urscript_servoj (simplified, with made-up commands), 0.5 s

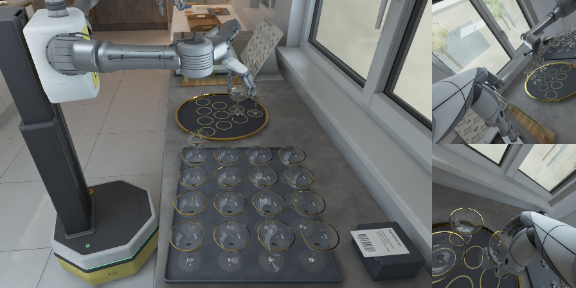R joints 82 45 -71 86 -124 101 -76, 688 -174 156, -1 -1 -100, 64 -77 0, 77, tips 11 3 134, 25 94 135, 6 99 136, -11 97 131. L joints 10 95 20 127 110 -54 3, 517 348 384, 23 -21 -95, -71 63 -31, 104, tips 9 10 133, 25 -112 135, 6 -113 135, -11 -113 131. Torso joints 685. Base. Camera 227 -1237 704, 26 77 -58, 95 -32 0
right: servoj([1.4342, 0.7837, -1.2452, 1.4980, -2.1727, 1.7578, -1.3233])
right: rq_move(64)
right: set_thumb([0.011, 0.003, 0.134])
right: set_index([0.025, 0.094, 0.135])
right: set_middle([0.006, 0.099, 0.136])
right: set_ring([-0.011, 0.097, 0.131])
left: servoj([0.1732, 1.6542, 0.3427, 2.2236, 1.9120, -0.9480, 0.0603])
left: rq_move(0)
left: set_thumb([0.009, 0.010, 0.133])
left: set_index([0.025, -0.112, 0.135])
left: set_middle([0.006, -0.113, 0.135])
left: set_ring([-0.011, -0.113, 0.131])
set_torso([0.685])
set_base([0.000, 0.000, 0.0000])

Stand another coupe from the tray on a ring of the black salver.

right: servoj([1.4261, 0.7185, -1.2569, 1.4164, -2.1976, 1.7192, -1.3346])
right: rq_move(100)
right: set_thumb([0.008, 0.013, 0.134])
right: set_index([0.024, 0.088, 0.136])
right: set_middle([0.006, 0.097, 0.135])
right: set_ring([-0.011, 0.095, 0.131])
left: servoj([0.1724, 1.6532, 0.3442, 2.2239, 1.9122, -0.9484, 0.0604])
left: set_middle([0.007, -0.113, 0.135])
set_base([0.000, 0.000, 0.0003])
